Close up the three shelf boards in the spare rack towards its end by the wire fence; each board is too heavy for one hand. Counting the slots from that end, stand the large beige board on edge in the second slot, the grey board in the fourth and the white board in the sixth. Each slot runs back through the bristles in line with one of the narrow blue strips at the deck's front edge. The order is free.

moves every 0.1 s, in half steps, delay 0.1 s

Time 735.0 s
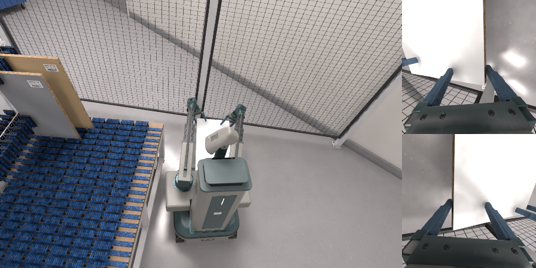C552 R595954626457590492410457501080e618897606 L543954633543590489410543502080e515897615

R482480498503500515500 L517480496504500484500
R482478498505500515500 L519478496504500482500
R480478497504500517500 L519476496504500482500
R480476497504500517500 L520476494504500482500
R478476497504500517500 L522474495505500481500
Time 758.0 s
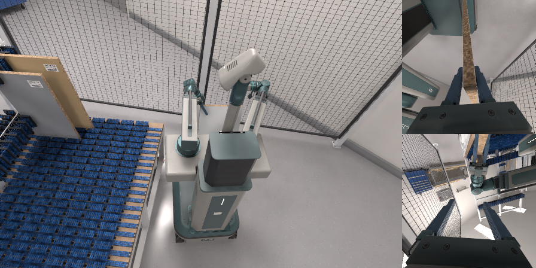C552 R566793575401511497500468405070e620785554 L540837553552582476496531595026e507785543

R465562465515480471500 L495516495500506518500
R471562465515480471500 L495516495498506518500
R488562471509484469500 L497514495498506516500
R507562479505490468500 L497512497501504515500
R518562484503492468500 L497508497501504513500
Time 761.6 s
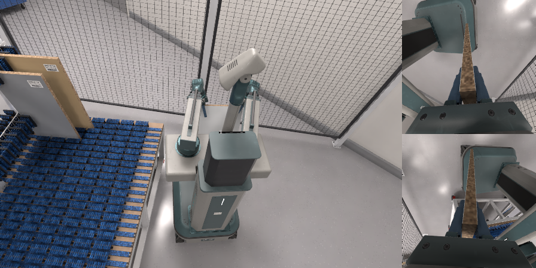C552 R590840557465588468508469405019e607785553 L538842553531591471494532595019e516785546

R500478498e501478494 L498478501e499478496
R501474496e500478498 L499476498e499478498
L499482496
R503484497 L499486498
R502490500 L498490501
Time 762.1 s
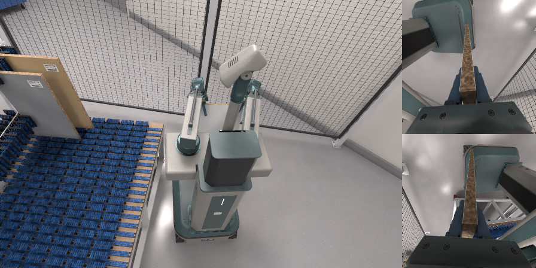C552 R589837557465589471507472404019e607781551 L538839553531592474494529596019e516781544

hold
L498496500496498499500
L499494498
R503490497 L499490498
R503484497 L499484498
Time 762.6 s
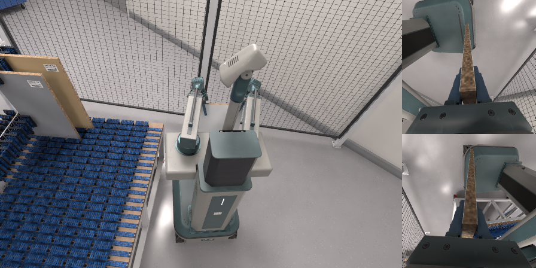C552 R589837558465589471507472404019e607781551 L538838553531592474494529596019e516781544

R500476498 L499476498
R500468498e503480513 L496470499e493480511
R500462498e503474513 L498462500e495474511
R503456497e504468511 L499456498e495468511
R503450497e504460511 L499450498e496460509
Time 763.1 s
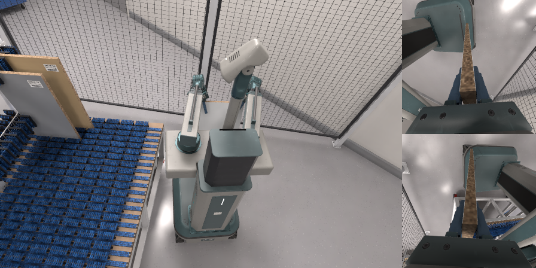C552 R589830558465589471507472404019e607774551 L538831553531592474494529596019e516774545

R501444496e503454513 L499444498e496454509
R501438496e505454515 L499438498e493454513
R501432496e508454518 L499432498e491454514
R500430498e510454519 L498430500e491454514
R502432499e509454516 L496432499e491454512
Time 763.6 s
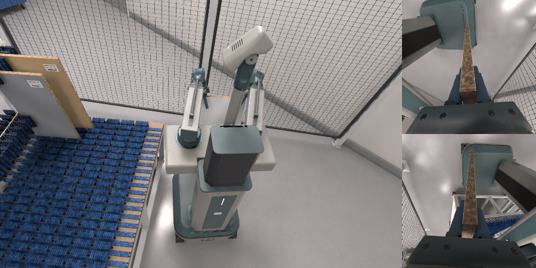C552 R589817558464588470507470405019e608761552 L538818553532591473494530595019e516761545

R503434497e506454512 L497434497e494454509
R503436497e506454510 L497436497e494454507
R503432497e506454512 L497432497e494454509
R503434497e506454512 L497434497e493454511
R503434497e506454512 L497434497e494454509
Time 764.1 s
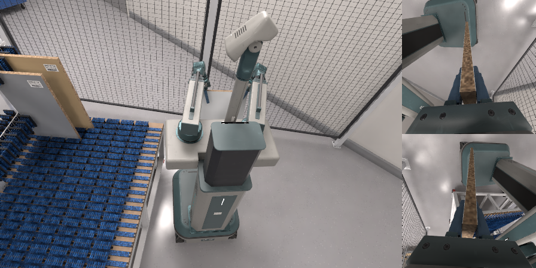C552 R589804558463588470507470405019e608749552 L538806553532591473494530595019e515749545

R503434497e506454512 L497434497e496454509
R503434497e506454512 L497434497e493454511
R503436497e504454511 L497436497e496454509
R503434497e504454511 L497434497e496454509
R503434497e506454512 L497434497e496454509
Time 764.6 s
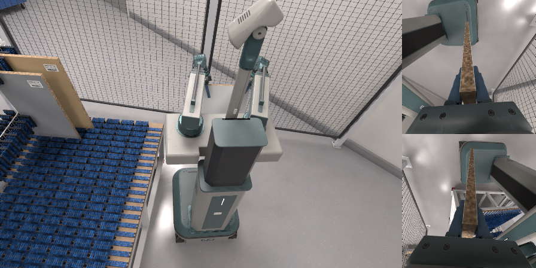C552 R589792558463588470507470405019e608736552 L538793553532591473494530595019e515736545

R503434497e506454512 L497434497e495454511
R501432496e506454512 L497432497e493454511
R501436496e504454511 L497436497e496454509
R503436497e504454509 L497436497e496454509
R503436497e504454511 L497436497e496454509
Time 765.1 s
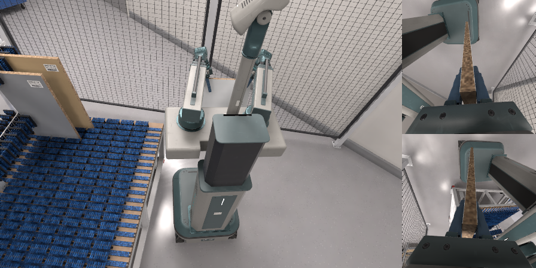C552 R589779558463588470507471405019e608724552 L538781553532591473494530595019e515724545

R503436495e504454511 L497434497e496454509
R503436495e504454511 L497434497e496454509
R503434497e505454513 L497432497e495454511
R503434497e505454513 L497434497e496454509
R503432497e505454513 L497432497e494454509
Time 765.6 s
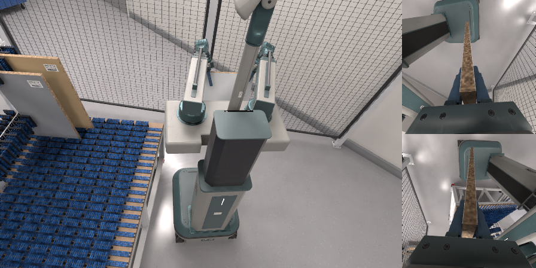C552 R589767558463588470507470405019e608711552 L538768553533591473494530595019e515711545

R501436496e504454509 L497436497e496454509
R501436496e504454509 L497436497e496454509
R501434496e504454511 L497434497e496454509
R503434495e506454512 L497434497e495454511
R503434495e504454511 L497434497e496454509
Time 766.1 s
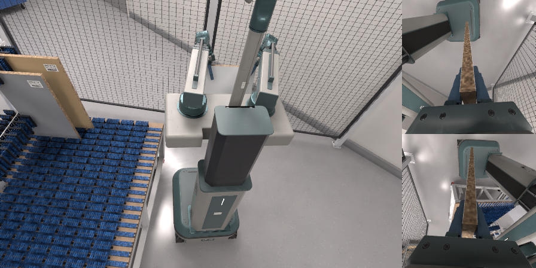C552 R589754558463588470507470405019e608699552 L538756553533591473494530595019e515699545

R503436495e504454511 L497436497e496454509
R503436497e504454511 L497436497e496454507
R503440497e502454511 L497440497e496454507
R501444496e500454508 L497444497e499454506
R501454494e499460506 L497454497e501460504
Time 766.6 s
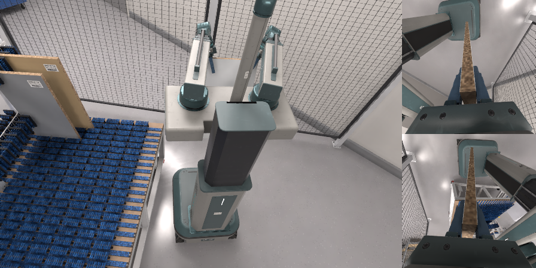C552 R589742558463588471507471405019e608686552 L538743554533591474494529595019e515686545

R501464494e495472505 L497464495e503472503
R503476495 L497476495
R503484497 L499484498
hold
L497496497
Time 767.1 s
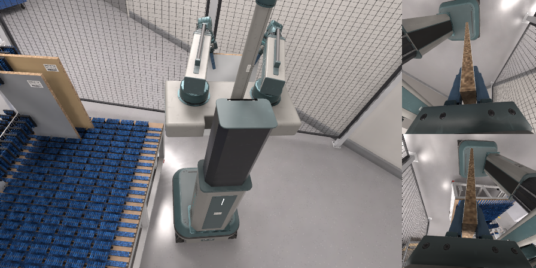C552 R590737558464589471507472404019e608681551 L538738554532591475494529596019e516681544

hold
R501496496
hold
R499496496 L497496497
R494496499 L490496500
R485496501 L481496502
R474496504 L470498503498498501500
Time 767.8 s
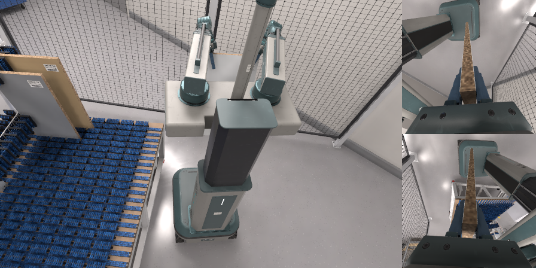C552 R588737558464589471507472404019e606681551 L537738554532591475494529596019e514681545

R466498504499500498500 L462498506
R457498507 L453498508500500502500
R449496509498500500500 L444498510
R438496512498500500500 L435498514500500502500
R429498514 L427498516
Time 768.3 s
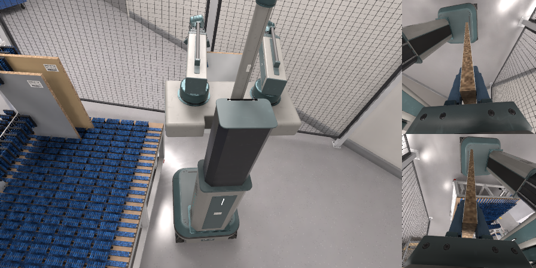C552 R576737561465590473507474404019e597681553 L524739557531592476495526596018e505681547

R421496513500502500500 L417498514500500502500
R413496511 L411498512500500502500
R408496507500502502500 L406498509500500502500
R409496504498502501500 L406498505498500501500
R408496497498504501500 L405498501498500501500
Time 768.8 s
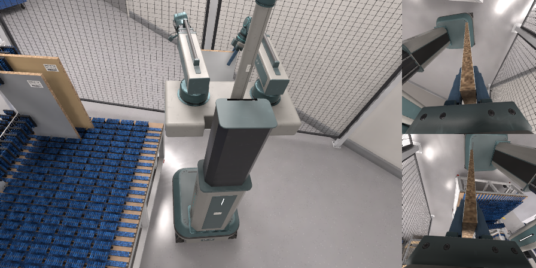C552 R553738564464590476505477403019e580681554 L502739561531593479496524597018e488681550

R409494493500504502500 L406496497500502502500
R408494489500504502500 L405496492
R409494487498504501500 L406496490498502501500
R409494485496504501500 L408496489495502503500
R409494483498506501500 L408496489495502503500
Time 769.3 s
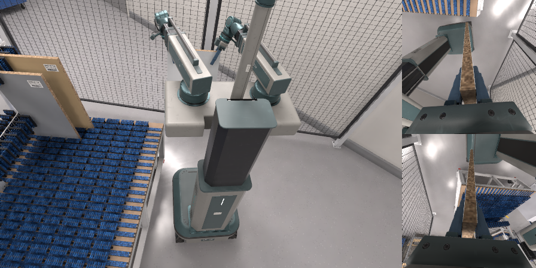C552 R529738562464591479503478402019e561681552 L477740561530593480498522598018e468681550

R410494481 L409496485497502503500
R411494477498504501500 L408494481497502503500
R412494473496506501500 L409494477495504503500
R413494470496506501500 L411494475
R414500466496506501500 L415496470495504503500
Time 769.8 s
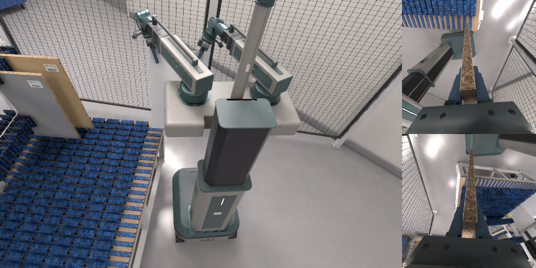C552 R505738556463591480500478402019e542681548 L453740557529593479502521598019e449681549

R416494464498506501500 L415494466
R419492459498506501500 L418494463496504501500
R420492457 L421492459
R423494451496506501500 L422494455496504501500
R425494450 L425494452496504501500
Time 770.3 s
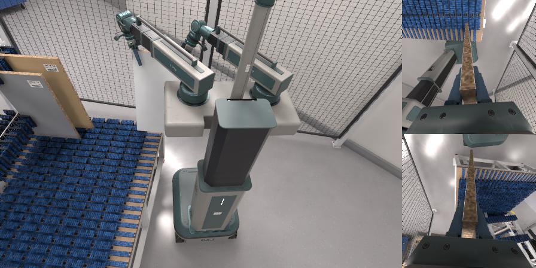C552 R483738546463591481496478402019e525681540 L431740548529593479504521598019e430681543

R427494444498506501500 L426494448496504501500
R429494443 L431492445494504501500
R430494439496504501500 L432492441493504503500
R432494437496506501500 L434492438493504503500
R435494434 L437494436
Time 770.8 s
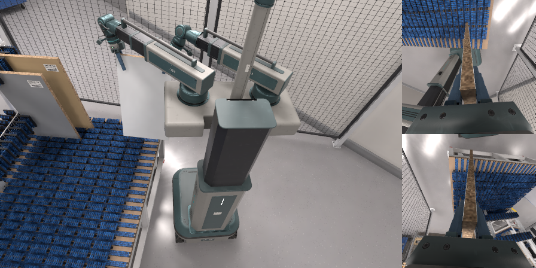C552 R464738531462591482494478403019e509681528 L412740535528593478507521597019e414681533

R436494432 L440494433496504501500
R438494430498504501500 L440492431
R441494429 L442492429494504501500
R442494429498504501500 L445492428
R446494432498504501500 L448492431494504501500
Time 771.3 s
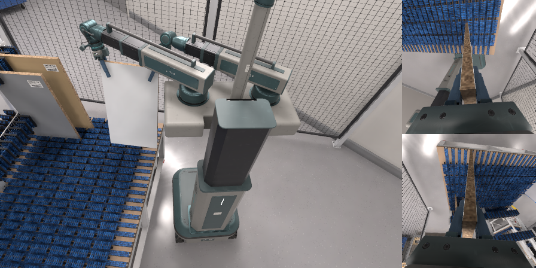C552 R447738513462591483492478403019e495681514 L395740518528593478508521598019e400681520

R452494440 L456492441
R462494450498504501500 L464492451
R473494465 L476492464
R481494475498504501500 L484492472496502501500
R491494488
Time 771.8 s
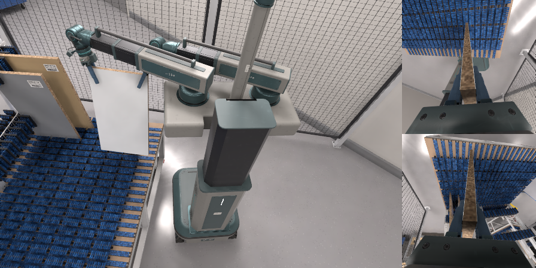C552 R438738501462591483491478403019e487681505 L386740506528593477509521597019e392681511

L501492494
hold
hold
R500494502 L502492500
R497494503 L500492502496504501500
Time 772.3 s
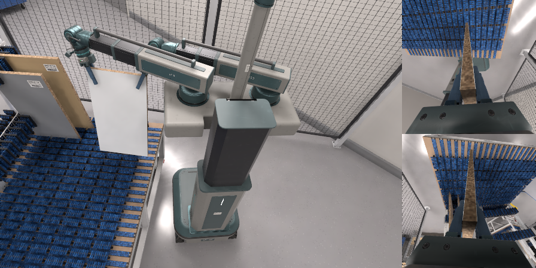C552 R437738501462591483491478403019e486681504 L385740506528593477509521597019e392681510

R495494505498504501500 L499492506
R494494507 L499492506
R495494505498504501500 L499492506495504503500
R497494505 L501492504
hold
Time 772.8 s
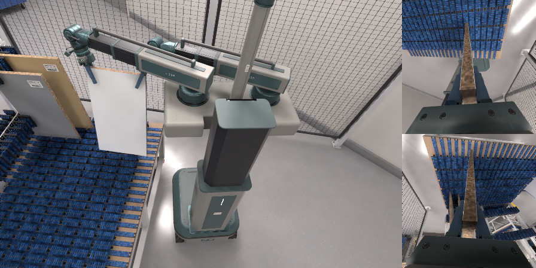C552 R436738502461591483490478403019e485681505 L384740508527593477511521597019e391681512

hold
hold
R500498500e501508504 L504496499e497508512
R500504500e501518504 L504502499e499518514
R500510500e501522504 L504508499e497522512
R500508502e501518504 L504506499e497518512
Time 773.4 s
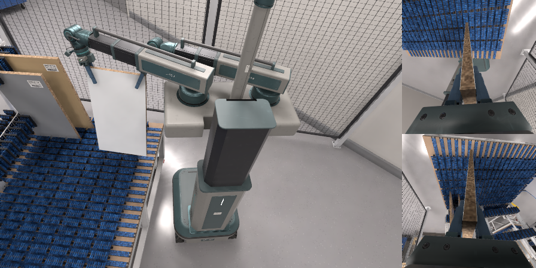C552 R436739502461591483490478403019e485683505 L384741508527593477511521597019e390683512

Re495510503 Le502510509
hold
R502492500 L505490497
hold
hold
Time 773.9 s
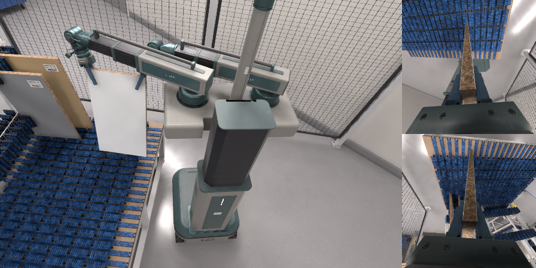C552 R436740502461591484490478403019e485683505 L384742508527593477511521597019e390683512

R500496502498504501500 L504494499496504501500
L504494501
R501494504 L506492501
L506492501
L506492501
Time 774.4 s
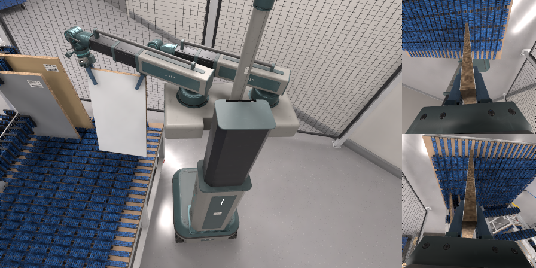C552 R436741502461591484489478403019e485683505 L384743508527593477511521597019e391683513

R501494502
hold
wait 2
R502500500e501512504 L504498499e499512512
R502508500e501520504 L504506499e499520512
R501508502e501520504 L504506499e499520512
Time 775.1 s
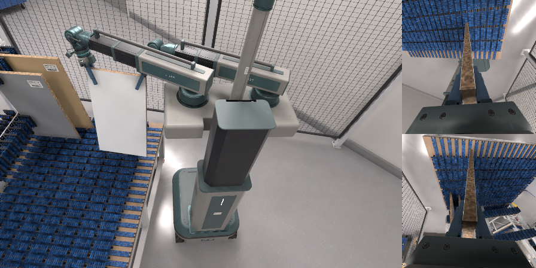C552 R436741502461591484489478403019e485685505 L384743508527593477511521597019e391685513

Re497512503 Le502512509
hold
hold
R500496500e501508504 L504494499e497508512
R500504500e501514504 L504502499e497514512
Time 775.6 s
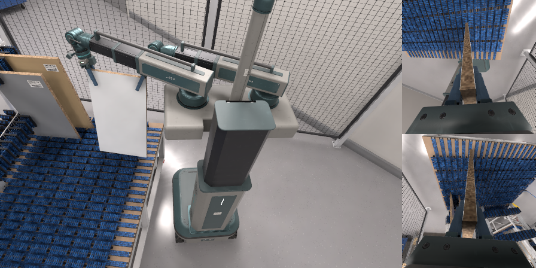C552 R436743502461591484489478403019e485686505 L384745508527593477511521597019e391686513

R500508500e501520504 L504506499e497520512
R502508500e501518502 L505506497e500518510
R499510498e498512500 Le503512503
R499500496e499508498 L501498494
Re500506498
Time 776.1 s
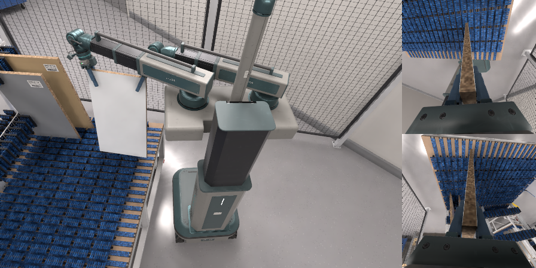C552 R436745503461590483489477403019e485688506 L384747509527593476511522597019e390688514

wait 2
R502496499 L503494495
R502492499 L503492495
L505490495
hold
R504492501 L507490497
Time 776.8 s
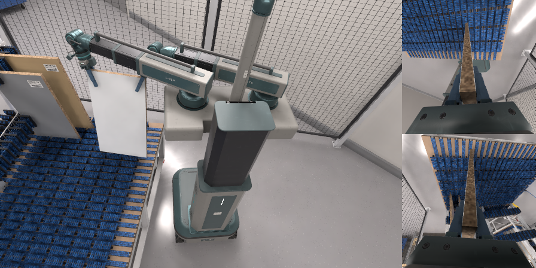C552 R436745502461591483489478403019e485687505 L384747509527593476511521597019e390687513

hold
R502492500
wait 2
R501494502 L504492501
R503494505 L503492503
R503494507498504501500 L505492505
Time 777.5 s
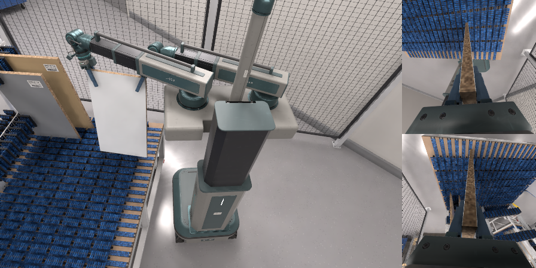C552 R436744502461591484489478403019e485687506 L384746509527593477511521597019e391687513

R503494507 L505492505495504503500
R503494507
L504492501
hold
hold
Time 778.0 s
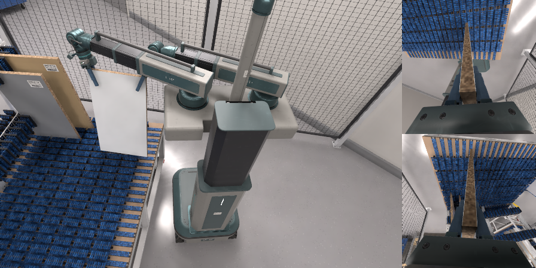C552 R436744503461591484488477403019e485687506 L384746510527593476512521597019e391687514

hold
R501496502e501506504 L504494499e499506512
R501498502e501510504 L502496499e499510512
R501500502e501510504 L502498499e498510510
Re496508501 Le503508507
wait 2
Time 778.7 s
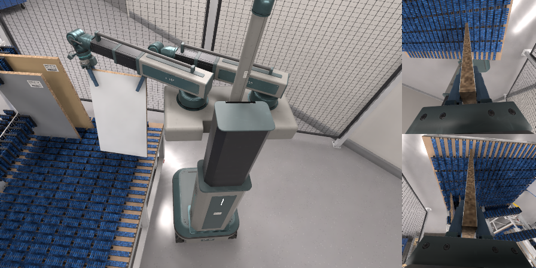C552 R436745503461590483488477403019e485688506 L384747510527593476512521597019e391688515

hold
R502498500e501510502 L504496499e500510510
R502502500e501512502 L504500499e500512510
Re496512501 Le503512507
hold
R501494502
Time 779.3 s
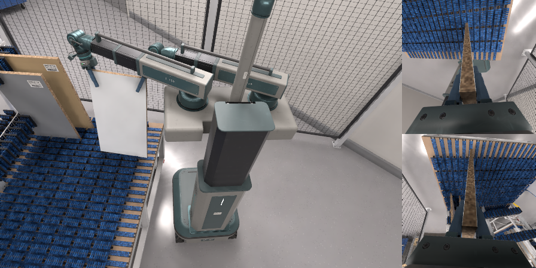C552 R436746503461590483488477403019e485689506 L385748510527593476512522597019e391689515

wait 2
R500496500 L501494494
R500496498 L502494492498502501500
R500496498500502500500 L502494490
R500496498 L502494492498502501500
hold
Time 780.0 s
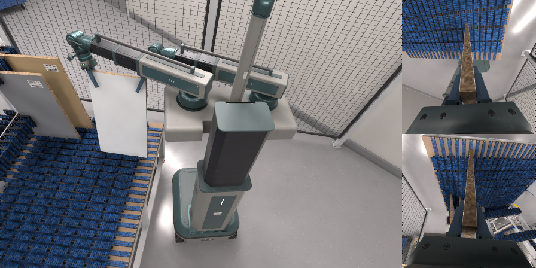C552 R436746502461591484489478403019e485689506 L384748509527593477511521597019e391689513

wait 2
R501498502e495508503 Le502508509
R501502502e501512504 L504500499e497512512
R501506502e501516504 L504504499e497516512
R501504502e495514503 Le503514507
R501498502500502502500e495508503
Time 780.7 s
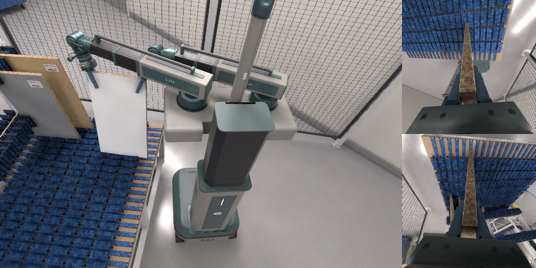C552 R436747502461591484489478403019e485690505 L384749509527593477511521597019e390690513

Re495506503
hold
R501496502
Re499506504 L502494499e498506510
R501498502e499508504 L502496499e498508510
R501500502e499510504 L502498499e498510510
Re495510503 Le501510506
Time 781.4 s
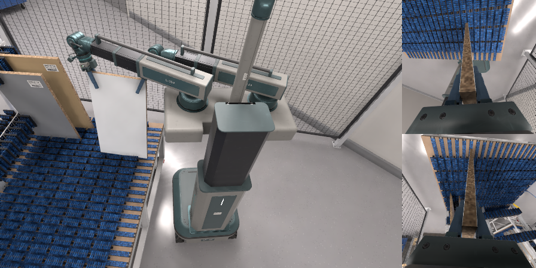C552 R436748502461590484489478403019e485691505 L384750509527593477512521597019e391691513

hold
L501494496
hold
hold
R504498499500500500500
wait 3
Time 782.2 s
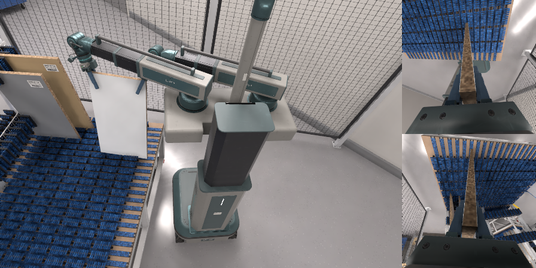C552 R436748502461591484490479403019e485691505 L384750509527593477512521597019e391691513

hold
R504496499500500500500
hold
hold
hold
R504496499
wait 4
R504502499500500500540
R504502499500500500540
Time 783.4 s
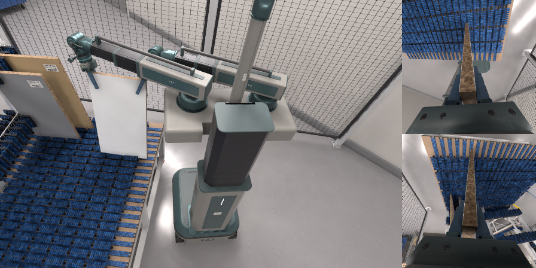C552 R436748501461591485489479403019e485691504 L384750509527593477512521597019e391691513

R504502499500500500540
R504502499500500500534 L502492499496500501500
hold
hold
hold
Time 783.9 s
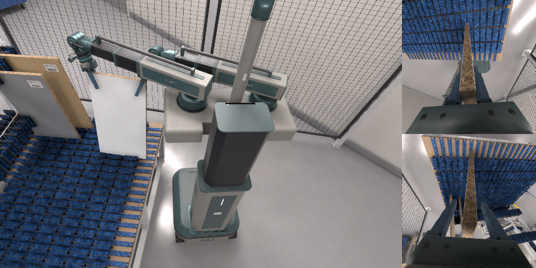C552 R436748502461591484490479403060e485691505 L384750509527594477512521597019e391691513

hold
R506502501
R512500503498502501500
R522500503
R537500498498502501500
R553500494
R566500491
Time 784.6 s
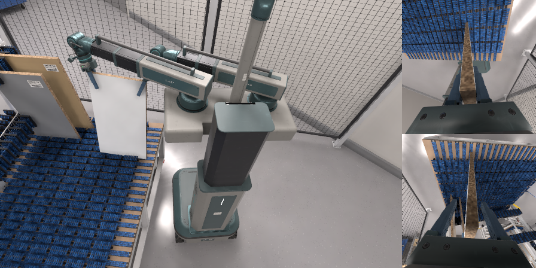C552 R441748502461591484488478403060e492691505 L384750509527594477512521597019e391691513

R574500490 L501492496
R581500488 L499494494
R573502513500504500500 L496494489498500501500
R555504556503514497500 L493494484499500504500
R541506590503522495500 L490496479501500504500
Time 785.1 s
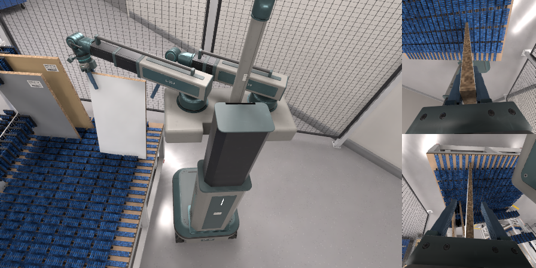C552 R460749503461591485486478404060e508691505 L383750508527594478512520597019e389691511

R541508600504524493500 L485498476503500507500
R545508599504524493500 L482500473502498509500
R550506594504524493500 L481500469503496513500
R553506590504524493500 L479502464505494515500
R557506589504524493500 L481502465505492515500
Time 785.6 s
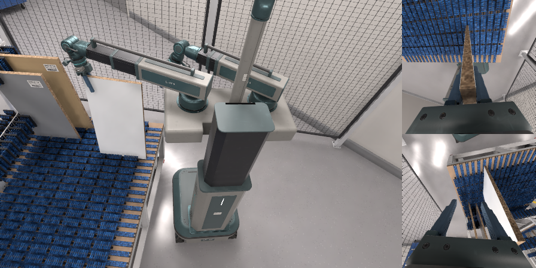C552 R471750528465594495464482408060e515691520 L378752502525595483510515598019e387691503

R560506588504524493500 L483502467504490517500
R564506587504526493500 L485502468504490517500
R567506581504526493500 L485500466506490518500
R570506578504524491500 L488500464506490518500
R573504574504524491500 L489500467506490520500
